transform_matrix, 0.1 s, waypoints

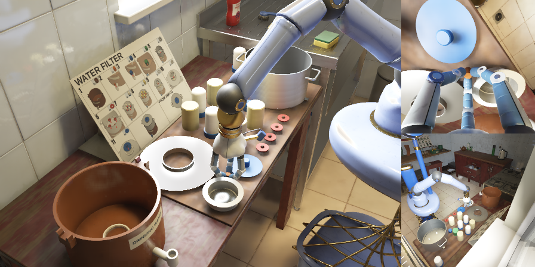R 341 439 40, 0 0 -100, -50 87 0, 11, tips 0 -13 146, 11 7 146, -12 7 147. Base. Camera -146 1060 805, 54 -57 -62, -73 -68 -1
matrix: -0.868 -0.497 0.001 0.341 -0.497 0.868 -0.003 0.439 0.001 -0.003 -1.000 0.040; gripper: 0.011; thumb: 0.000 -0.013 0.146; index: 0.011 0.007 0.146; middle: -0.012 0.007 0.147
base: 0.000 0.000 0.000

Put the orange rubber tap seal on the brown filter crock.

matrix: -0.868 -0.497 0.001 0.342 -0.497 0.868 -0.002 0.439 0.000 -0.002 -1.000 0.073; gripper: 0.000; thumb: 0.000 -0.004 0.141; index: -0.002 -0.001 0.139; middle: 0.002 -0.001 0.139
